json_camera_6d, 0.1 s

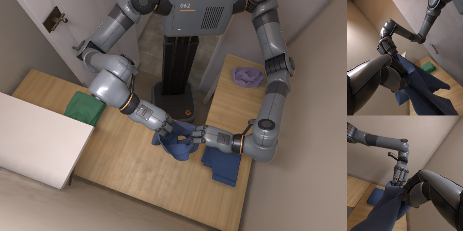R -29 25 623, 28 34 90, 80 43 -41, 0, tips 17 45 120, 24 57 125, 6 56 124, -13 51 121. L 87 74 685, -53 17 83, 81 38 44, 0, tips 17 -43 121, 24 -57 125, 6 -56 124, -13 -51 121. Base. Camera 1887, 8 -33 -94
{"right": {"position": [-0.029, 0.025, 0.623], "rotation": [0.529, -0.835, 0.150, 0.803, 0.435, -0.409], "gripper": 0.000, "thumb": [0.017, 0.045, 0.120], "index": [0.024, 0.057, 0.125], "middle": [0.006, 0.056, 0.124], "ring": [-0.013, 0.051, 0.121]}, "left": {"position": [0.087, 0.074, 0.685], "rotation": [0.247, -0.908, 0.338, 0.814, 0.384, 0.436], "gripper": 0.000, "thumb": [0.017, -0.043, 0.121], "index": [0.024, -0.057, 0.125], "middle": [0.006, -0.056, 0.124], "ring": [-0.013, -0.051, 0.121]}, "base": [0.000, 0.000, 0.000]}

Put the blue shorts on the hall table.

{"right": {"position": [-0.030, 0.024, 0.620], "rotation": [0.522, -0.839, 0.156, 0.806, 0.425, -0.411], "gripper": 0.000, "thumb": [0.021, 0.069, 0.107], "index": [0.022, 0.037, 0.116], "middle": [0.006, 0.049, 0.120], "ring": [-0.013, 0.052, 0.121]}, "left": {"position": [0.087, 0.075, 0.687], "rotation": [0.247, -0.908, 0.338, 0.814, 0.384, 0.435], "gripper": 0.000, "thumb": [0.019, -0.057, 0.115], "index": [0.023, -0.045, 0.120], "middle": [0.006, -0.051, 0.122], "ring": [-0.013, -0.051, 0.121]}, "base": [0.000, 0.000, 0.000]}
